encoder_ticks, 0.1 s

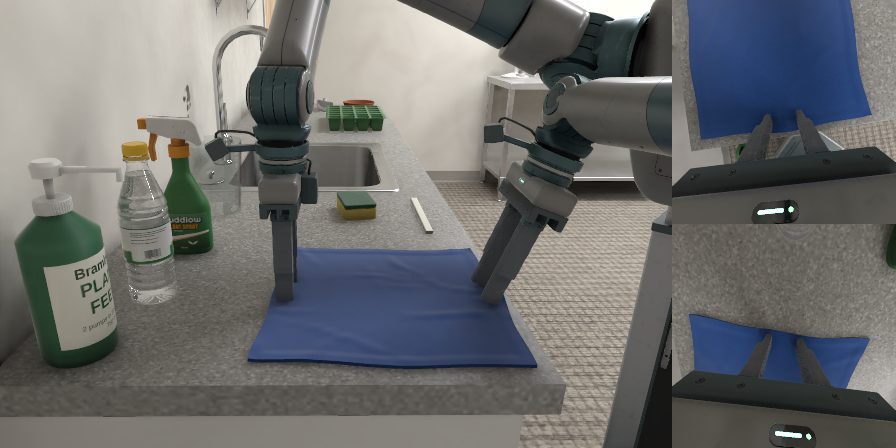R joints -49 133 20 107 -69 49 -99, 555 -422 16, 0 0 -100, -72 -69 0, 45. L joints 89 -10 -98 119 -115 82 -95, 365 -215 18, 24 -25 -94, -73 -69 0, 45. Torso joints 707. Camera 978 90 354, -67 -66 -35, -70 71 0
1492,3561,2276,3261,1260,2610,926,45,3060,1932,938,3397,741,2981,967,45,707

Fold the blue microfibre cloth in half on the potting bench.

1487,3561,2276,3259,1260,2607,924,35,3059,1932,936,3396,740,2979,966,35,707
